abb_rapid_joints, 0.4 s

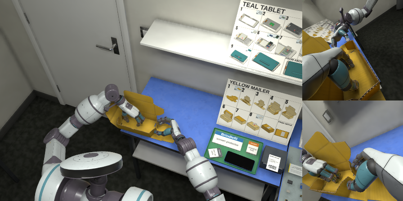R joints 63 52 -33 121 65 -36 69, 704 -79 848, 1 91 -42, 100 -1 0, 54, tips 20 23 153, 30 100 155, 6 95 154. L joints 87 35 -39 103 86 -90 -39, 707 91 823, 0 0 -100, 1 100 0, 52, tips 21 -22 154, 30 -94 155, 6 -94 154. Torso joints 280. Base. Camera -277 -493 2487, 56 25 -79, 34 -94 -6
T_ROB_R: MoveAbsJ [62.6,51.5,-33.2,120.6,65.3,-35.9,68.6], vmax, fine, tool0;
T_ROB_R: g_MoveTo 54.0;
T_ROB_R: Set_thumb [19.9,23.2,153.1];
T_ROB_R: Set_index [29.5,100.0,154.6];
T_ROB_R: Set_middle [6.0,95.3,154.4];
T_ROB_L: MoveAbsJ [86.9,35.3,-39.3,102.6,86.3,-89.9,-38.6], vmax, fine, tool0;
T_ROB_L: g_MoveTo 51.7;
T_ROB_L: Set_thumb [21.3,-21.7,153.7];
T_ROB_L: Set_index [29.7,-93.5,154.8];
T_ROB_L: Set_middle [6.3,-94.1,154.5];
Set_torso [279.6];
Set_base [0.0,0.0,0.0];

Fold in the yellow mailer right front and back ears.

T_ROB_R: MoveAbsJ [62.9,50.6,-33.3,121.0,64.0,-36.7,69.7], vmax, fine, tool0;
T_ROB_R: g_MoveTo 52.9;
T_ROB_R: Set_thumb [20.6,24.2,152.3];
T_ROB_R: Set_index [30.4,98.1,153.6];
T_ROB_R: Set_middle [6.0,95.4,154.4];
T_ROB_L: MoveAbsJ [85.9,35.4,-39.1,102.4,86.5,-89.0,-39.3], vmax, fine, tool0;
T_ROB_L: g_MoveTo 51.8;
T_ROB_L: Set_thumb [22.7,-21.7,154.1];
T_ROB_L: Set_index [29.2,-94.6,155.2];
